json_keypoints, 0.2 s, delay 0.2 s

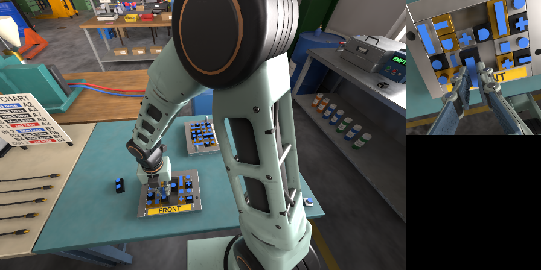R 289 258 99, -1 -1 -100, 4 -100 1, 12. Base. Camera 0 129 702, 69 -6 -72, -8 -100 0
{"arm": {"points": [290.0, 259.0, 218.6, 288.6, 274.3, 98.5, 289.9, 241.9, 98.7]}, "base": [0.0, 0.0, 0.000]}

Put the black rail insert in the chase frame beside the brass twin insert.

{"arm": {"points": [290.0, 258.5, 203.0, 288.9, 267.8, 82.9, 289.5, 247.4, 83.0]}, "base": [0.0, 0.2, 0.000]}
